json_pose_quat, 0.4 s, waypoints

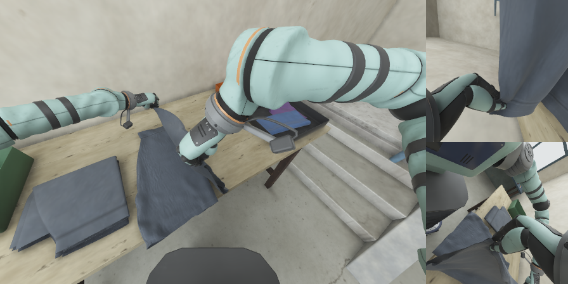R 329 28 1067, 24 2 -97, -38 92 -8, 0, tips 9 34 105, 16 43 105, 1 42 107. L 682 248 949, 60 1 -80, -46 83 -33, 0, tips 13 -31 106, 18 -42 106, 3 -40 107. Base. Head 0 40. Camera 168 1 1320, 64 0 -77, 0 -100 0
{"right": {"position": [0.329, 0.028, 1.067], "rotation": [0.118, -0.197, 0.973, -0.015], "gripper": 0.000, "thumb": [0.009, 0.034, 0.105], "index": [0.016, 0.043, 0.105], "middle": [0.001, 0.042, 0.107]}, "left": {"position": [0.682, 0.248, 0.949], "rotation": [0.304, -0.281, 0.906, -0.088], "gripper": 0.000, "thumb": [0.013, -0.031, 0.106], "index": [0.018, -0.042, 0.106], "middle": [0.003, -0.040, 0.107]}, "base": [0.000, 0.000, 0.000], "head": [0.000, 0.698]}

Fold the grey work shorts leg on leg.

{"right": {"position": [0.306, 0.066, 1.052], "rotation": [0.118, -0.196, 0.973, -0.015], "gripper": 0.001, "thumb": [0.015, 0.059, 0.094], "index": [0.016, 0.028, 0.099], "middle": [0.005, 0.031, 0.101]}, "left": {"position": [0.667, 0.273, 0.936], "rotation": [0.305, -0.280, 0.906, -0.090], "thumb": [0.014, -0.047, 0.100], "index": [0.017, -0.034, 0.102], "middle": [0.004, -0.034, 0.103]}, "base": [0.000, 0.001, 0.000]}
